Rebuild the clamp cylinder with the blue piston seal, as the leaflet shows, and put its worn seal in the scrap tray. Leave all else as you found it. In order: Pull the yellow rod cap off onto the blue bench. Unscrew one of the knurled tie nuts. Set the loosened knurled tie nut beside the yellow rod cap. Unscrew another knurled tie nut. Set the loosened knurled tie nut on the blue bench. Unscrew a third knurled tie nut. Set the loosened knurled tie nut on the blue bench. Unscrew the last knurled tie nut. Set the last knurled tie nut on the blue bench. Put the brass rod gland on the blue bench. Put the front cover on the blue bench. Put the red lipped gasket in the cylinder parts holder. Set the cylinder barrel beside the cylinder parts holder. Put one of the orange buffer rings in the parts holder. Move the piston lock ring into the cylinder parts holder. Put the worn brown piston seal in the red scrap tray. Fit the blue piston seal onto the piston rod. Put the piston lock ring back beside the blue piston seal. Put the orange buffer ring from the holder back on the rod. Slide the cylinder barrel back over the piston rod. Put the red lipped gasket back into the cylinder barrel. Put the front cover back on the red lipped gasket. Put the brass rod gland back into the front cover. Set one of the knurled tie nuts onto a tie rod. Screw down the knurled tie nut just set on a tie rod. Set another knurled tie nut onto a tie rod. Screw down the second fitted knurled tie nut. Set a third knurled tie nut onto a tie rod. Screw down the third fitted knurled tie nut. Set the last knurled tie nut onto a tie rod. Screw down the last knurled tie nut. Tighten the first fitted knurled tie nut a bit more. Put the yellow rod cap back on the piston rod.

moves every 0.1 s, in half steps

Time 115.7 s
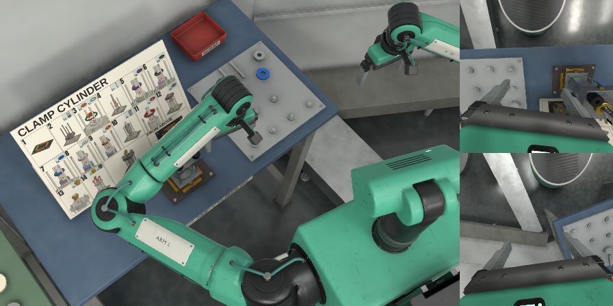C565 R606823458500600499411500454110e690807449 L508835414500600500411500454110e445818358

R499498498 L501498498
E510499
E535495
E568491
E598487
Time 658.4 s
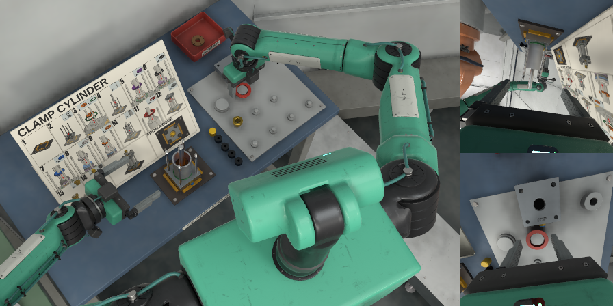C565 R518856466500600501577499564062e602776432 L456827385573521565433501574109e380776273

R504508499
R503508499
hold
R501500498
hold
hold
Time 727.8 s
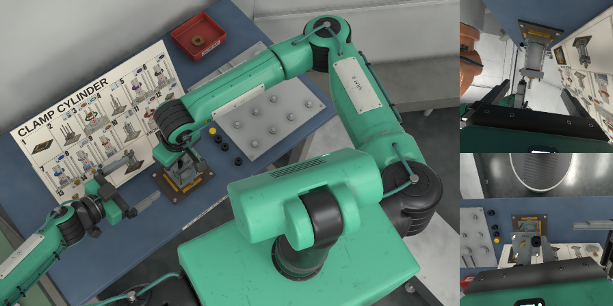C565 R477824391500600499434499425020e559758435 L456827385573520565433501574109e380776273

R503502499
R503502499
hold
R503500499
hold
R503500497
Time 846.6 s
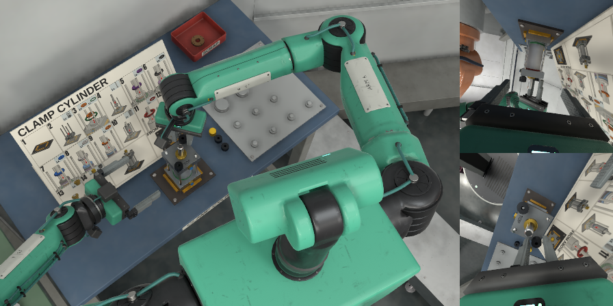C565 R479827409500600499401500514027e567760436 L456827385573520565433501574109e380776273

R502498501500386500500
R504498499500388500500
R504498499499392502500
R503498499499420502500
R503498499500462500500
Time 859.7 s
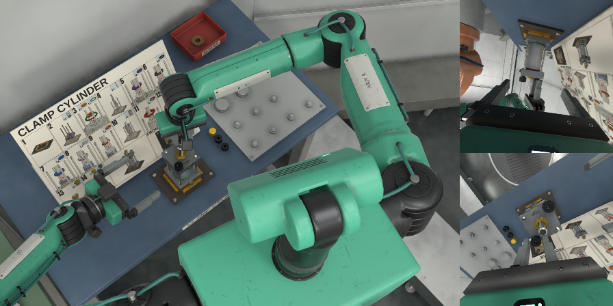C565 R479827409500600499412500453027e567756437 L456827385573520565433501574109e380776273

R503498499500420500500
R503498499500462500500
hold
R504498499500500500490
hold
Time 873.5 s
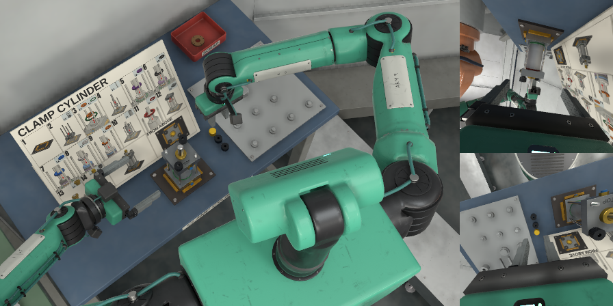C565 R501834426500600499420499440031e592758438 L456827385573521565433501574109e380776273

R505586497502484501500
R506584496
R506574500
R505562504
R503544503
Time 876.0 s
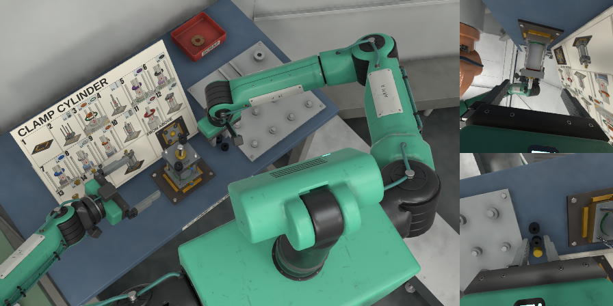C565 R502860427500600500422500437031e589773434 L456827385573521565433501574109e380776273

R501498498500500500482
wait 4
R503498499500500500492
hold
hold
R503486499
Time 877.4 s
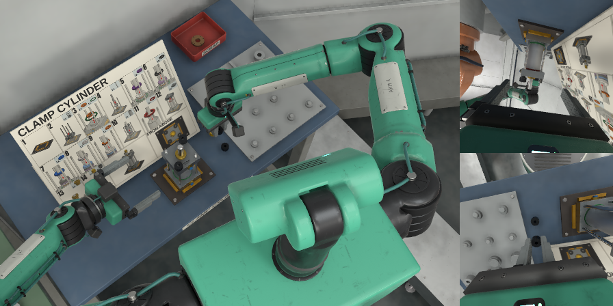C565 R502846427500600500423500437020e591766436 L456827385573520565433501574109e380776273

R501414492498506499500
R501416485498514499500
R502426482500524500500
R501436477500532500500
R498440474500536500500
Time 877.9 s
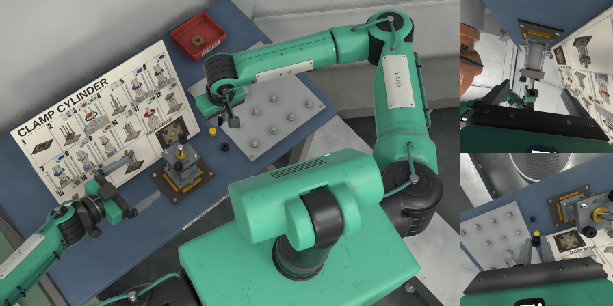C565 R502826423500600499412500453020e593757438 L456827385573520565433501574109e380776273

R493440470500536500500
R488448466500536500500
R486460466500536500500
R487474470500538500500
R487482475500538500500
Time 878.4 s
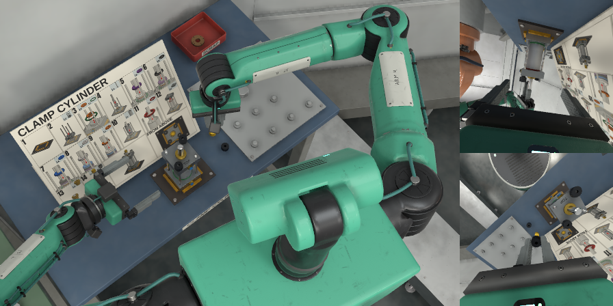C565 R498816415500600500401500486020e589754439 L456827385573520565433501574109e380776273

R489488475500536500500
R487492475500536500500
R486494472499536502500e475500500
R482496471499536502500
R482498471500536500500
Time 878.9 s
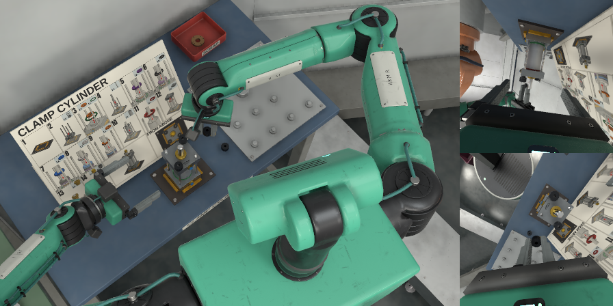C565 R493814408499600499402499519020e582754439 L456827385573520565433501574109e380776273

R481498470500536500500
R481498470500536500500
R482500471500536500500
R486502474500536500500
R486504478499536502500
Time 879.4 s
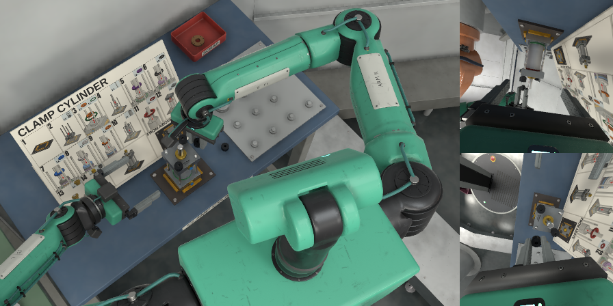C565 R488815401500600500414500550020e574756438 L456827385573520565433501574109e380776273

R491514484499532502500
R496522488500526500500
R500522494500520500500
R503516497500514500500
R504508499
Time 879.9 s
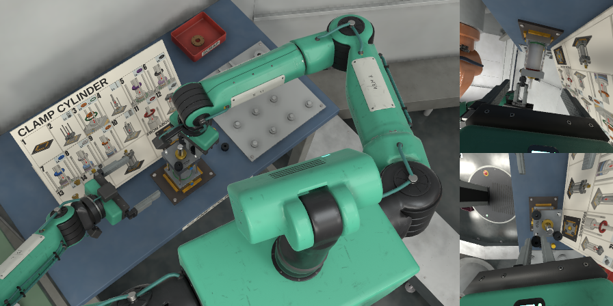C565 R487820399500600499425500566020e572760437 L456827385573520565433501574109e380776273

hold
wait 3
R502500501
R502502501
R503502499
R503504499
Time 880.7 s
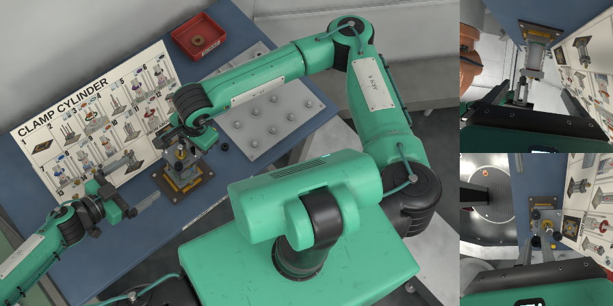C565 R487821399500600500425500566020e572761437 L456827385573520565433501574109e380776273

R504504499
R504506501501502503500
R502506501
R503506499500500500500
R503504499
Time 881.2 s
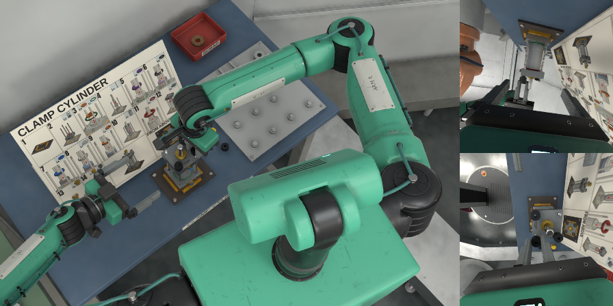C565 R487823400499600500425499566020e572762437 L456827385573520565433501574109e380776273

hold
R504500499
hold
hold
hold
R503500499
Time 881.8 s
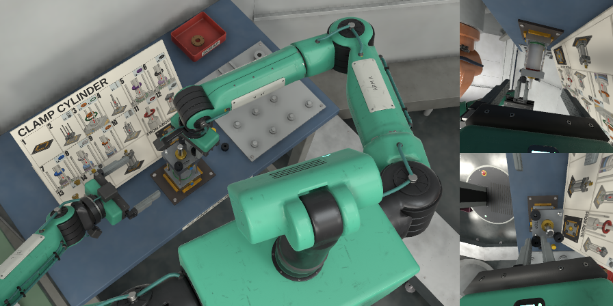C565 R487823400499600500425500566020e573762437 L456827385573520565433501574109e380776273

hold
R503502497
hold
R503502499
hold
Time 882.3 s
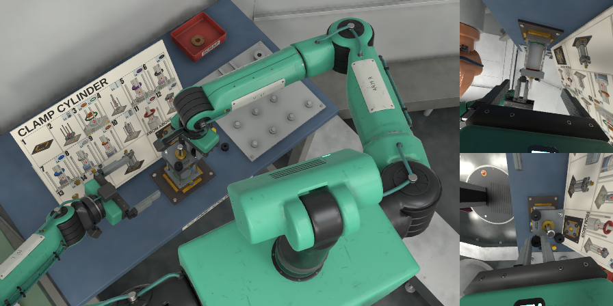C565 R487824400499600500425500566020e573762437 L456827385573520565433501574109e380776273

hold
R503500499
hold
R503502499
hold
R503502499
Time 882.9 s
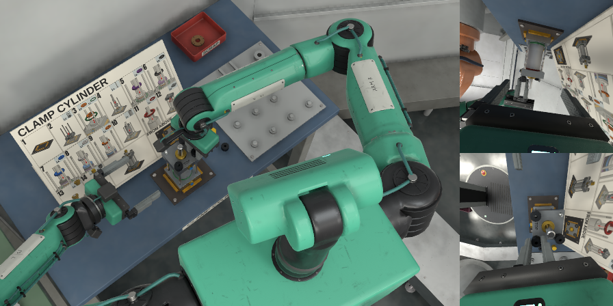C565 R487824400499600500425500566020e573763436 L456827385573520565433501574109e380776273

hold
R503500499
R503500499
hold
R503502499
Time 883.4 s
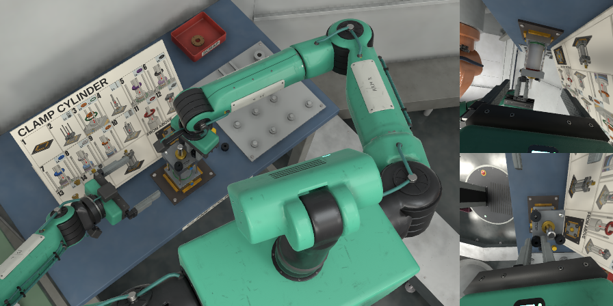C565 R487825399499600500425500566020e572763436 L456827385573520565433501574109e380776273

R502502501
hold
R501500498
hold
R503500499
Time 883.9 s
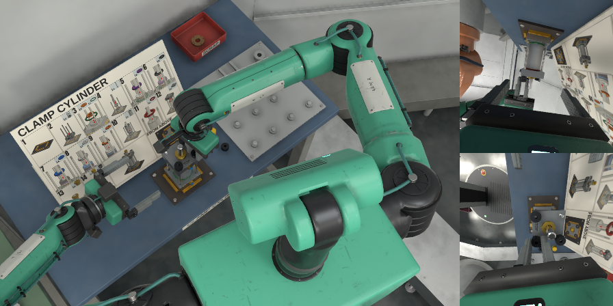C565 R487826399499600500425500566020e572764436 L456827385573521565433501574109e380776273

R503502499
hold
hold
hold
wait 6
R503500499500506500500
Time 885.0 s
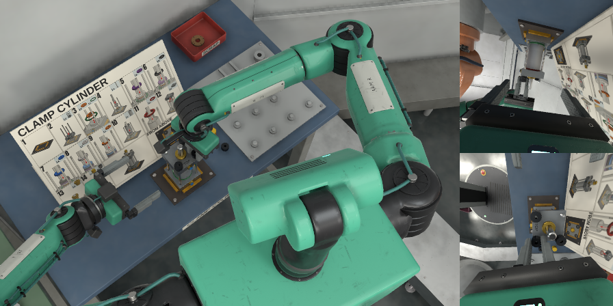C565 R487826399499600500425500566020e572764436 L456827385573520565433501574109e380776273

R503500499500532500500
R503500499500562500500
R503500499500588500500
R503500499500606500500
R503500499500614500500
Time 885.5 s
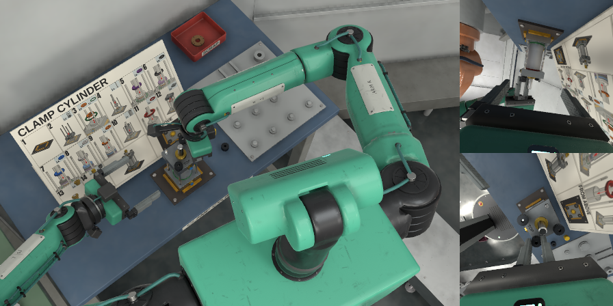C565 R487826400499600500476500597020e573768435 L456827385573520565433501574109e380776273

R503500499500614500500
R503500499499614502500
R502502501499614502500
R502502501500610500500
R502502501500600500514
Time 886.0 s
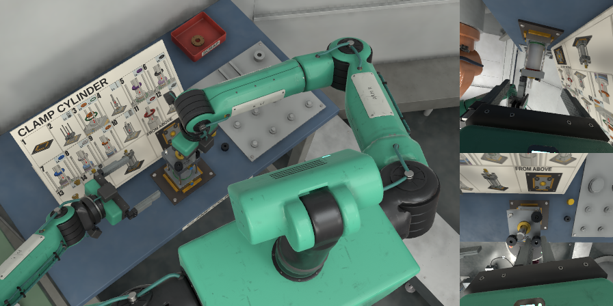C565 R487826400500600501571500570020e574776433 L456827385573520565433501574109e380776273

R503502499500564500507
R503500499500520500500
R503498499500472500500
R503498499500438500500
R503498499500410500500
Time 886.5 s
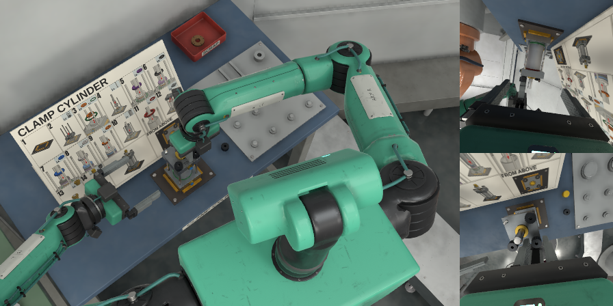C565 R487827400500600501576500565027e574777433 L456827385573520565433501574109e380776273

R503496499500394500500
R504498499500386500500
R504498501499386502500
R503498499499386502500
R503498499500386500500
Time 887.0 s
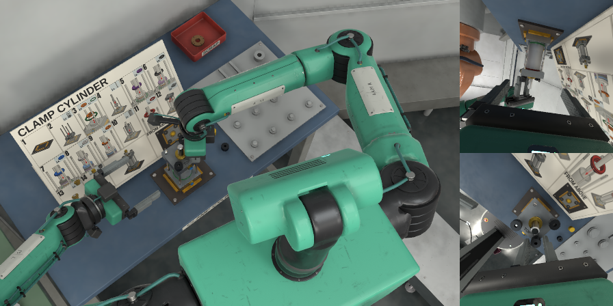C565 R487827400499600500485500599027e574769435 L456827385573520565433501574109e380776273

R503498499500388500500
R504498499500400500500e497470508
R504498499500438500500
R504498499500476500500
R503498499
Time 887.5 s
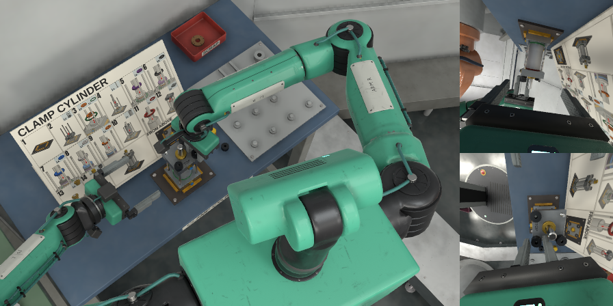C565 R487827400500600500425500566027e573764436 L456827385573520565433501574109e380776273

R503498499499500502487
hold
hold
hold
R503498499500506500492
R503498499500532500500
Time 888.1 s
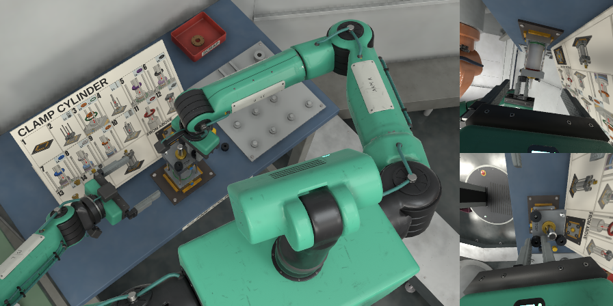C565 R487826400499600499426500567020e573764436 L456827385573520565433501574109e380776273

R503498499500562500500
R503498499500588500500
R503498499500606500500
R503500499500614500500
R503500499500614500500
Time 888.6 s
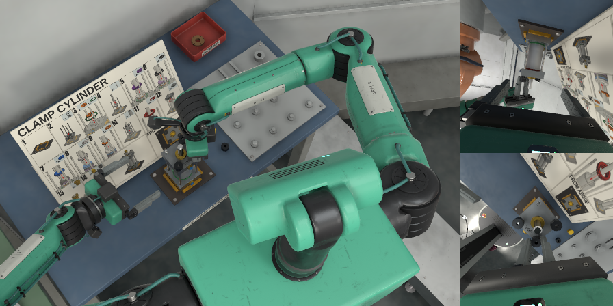C565 R487827400499600500497500600020e574769435 L456827385573520565433501574109e380776273

R503500499500614500500
R501500498500614500500
R501500498500612500500
R501500498500600500515
R503500499500562500507
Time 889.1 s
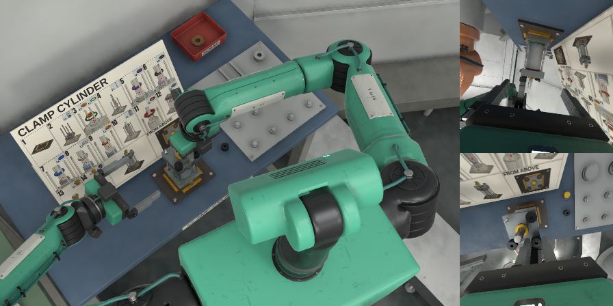C565 R488827400500600501583500556034e574777432 L456827385573521565433501574109e380776273

R503498499500518500500
R503498499500472500500
R503498499500438500500
R504498501500412500500
R504496499500394500500
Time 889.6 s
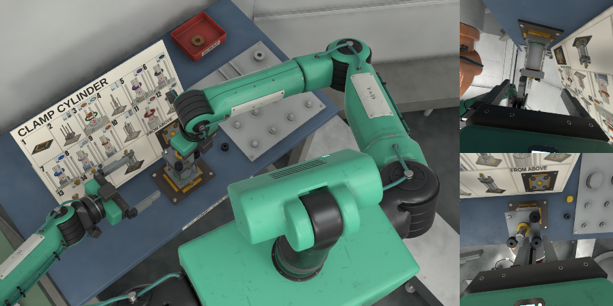C565 R487827400500600501563500578027e574775433 L456827385573520565433501574109e380776273

R503498499500386500500
R503500499499386502500
R502500501499386502500
R502498501500386500500
R502496501500388500500
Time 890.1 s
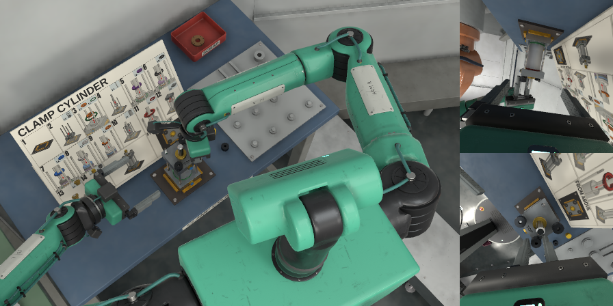C565 R487827400499600500465499594027e573768435 L456827385573520565433501574109e380776273

R504498499500400500500
R504498499500438500500e499480504
hold
hold
R503500499500500500487
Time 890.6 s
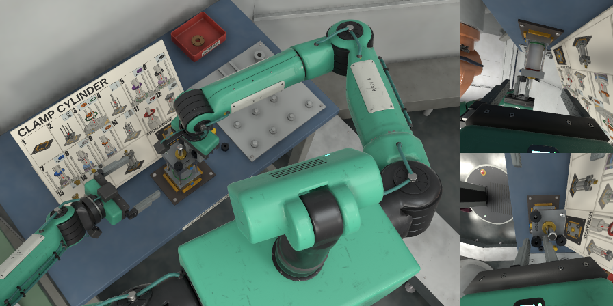C565 R487827400500600500426500567027e573764436 L456827385573520565433501574109e380776273

hold
hold
hold
R502498501499506502500
R503498499499532502492
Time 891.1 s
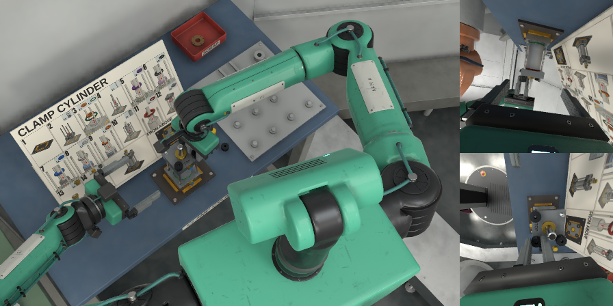C565 R487827400499600499428500569020e573764436 L456827385573520565433501574109e380776273

R503500499500562500500
R502498501500588500500
R502498501500606500500
R502498501500612500500
R500498500502614501500
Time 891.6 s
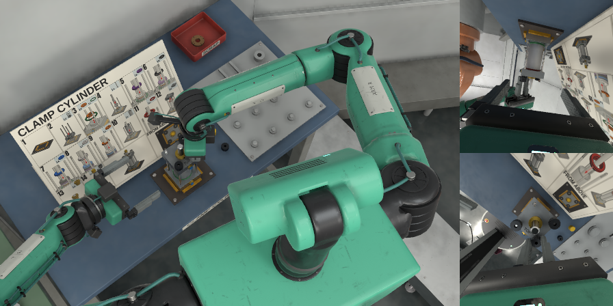C565 R487827400499600500507500600020e574769435 L456827385573520565433501574109e380776273

R500498500502614501500
R501498498500614500500
R503500499500610500500
R503500499502600501500
R502500501502564501500
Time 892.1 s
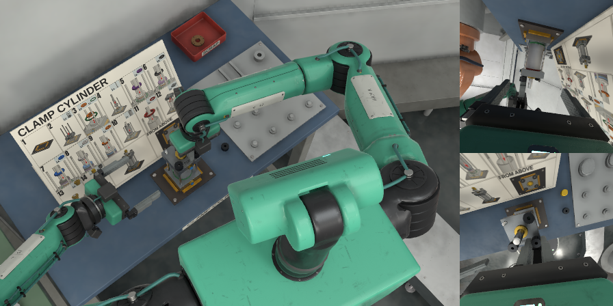C565 R488827400500600501586499551020e574777432 L456827385573520565433501574109e380776273

hold
hold
hold
R502500501500500500514
R502500501500500500508
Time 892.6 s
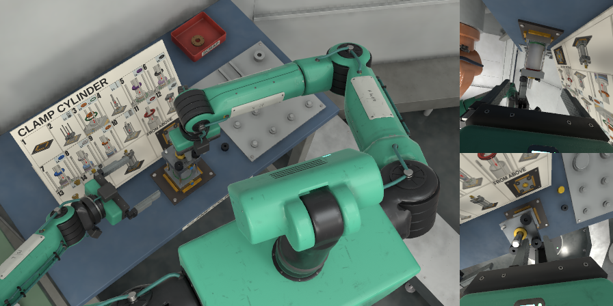C565 R488827400500600501588499547033e574778432 L456827385573520565433501574109e380776273

hold
R503498497
R503498497499482502500
R503498497499454502500
R504498499500424500500
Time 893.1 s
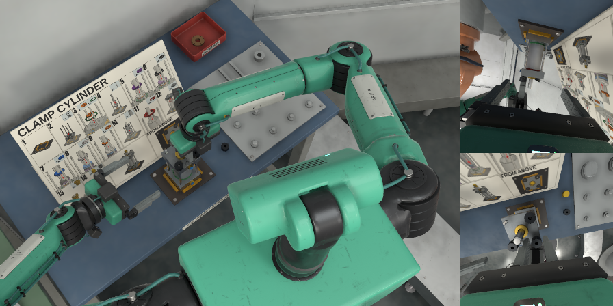C565 R488827400500600500576500565027e574777432 L456827385573520565433501574109e380776273

R503498499502400501500
R503498499500390500500
R504498499500386500500
R504498499500384500500
R503498499500386500500
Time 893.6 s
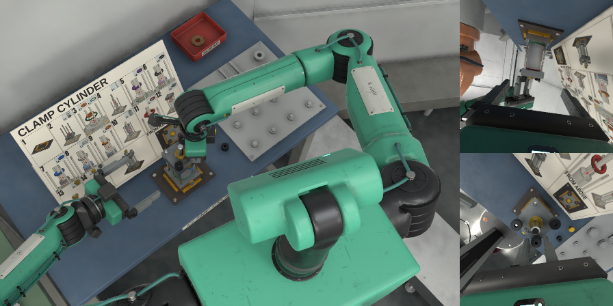C565 R487827400500600500484499599027e574770435 L456827385573520565433501574109e380776273

R501498498500388500500
R501498498500392500500
R501498498500418500500e496476507
R503498499500458500500
hold
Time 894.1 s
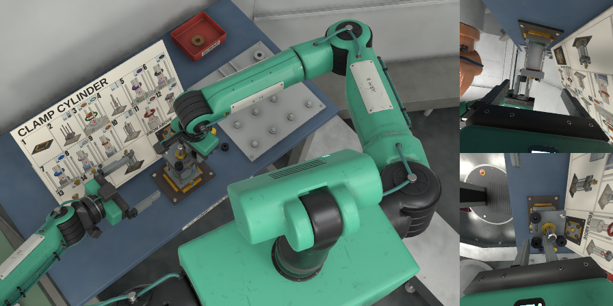C565 R487827399499600500425499566027e572764436 L456827385573520565433501574109e380776273

hold
R503498499499502502490
hold
R504498499500500500500
hold
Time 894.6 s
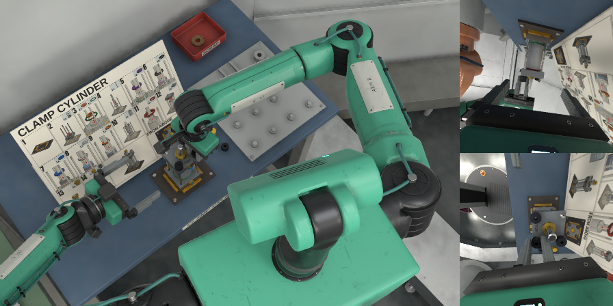C565 R487827399499600500425499567020e573764436 L456827385573520565433501574109e380776273

R504498499500516500500
R504500499500546500496
R504500499500576500500
R505498497500600500500
R505498497500612500500
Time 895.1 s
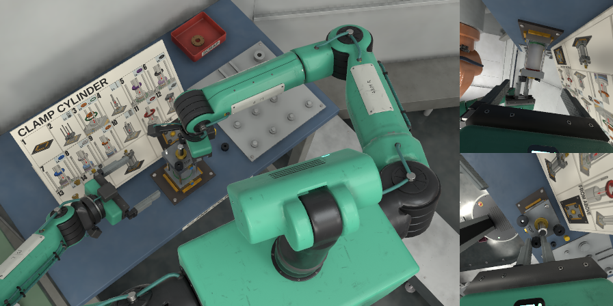C565 R487827400499600500477499597020e573767436 L456827385573520565433501574109e380776273

R503498497500614500500
R503498497500614500500
R503498497500614500500
R503498497500614500500
R503498497500610500500
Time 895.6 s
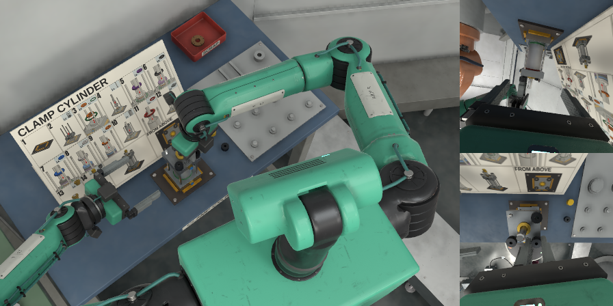C565 R488827400500600501572499570020e574775433 L456827385573520565433501574109e380776273

R503498497499584502514
R503498497499542502507
R503498497500510500500
hold
R501500498500482500500
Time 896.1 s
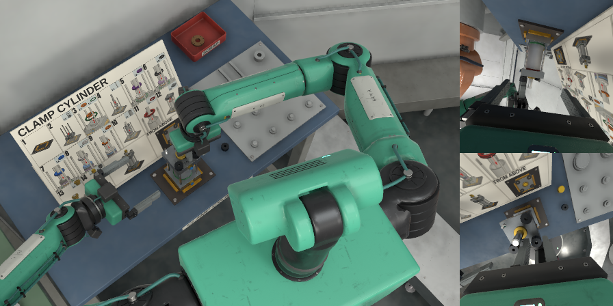C565 R488827400500600501588500548027e574778432 L456827385573520565433501574109e380776273

R502498501500454500500
R502498501500424500500
R503496499500400500500
R501498496500390500500
R500496500500386500500e496464511
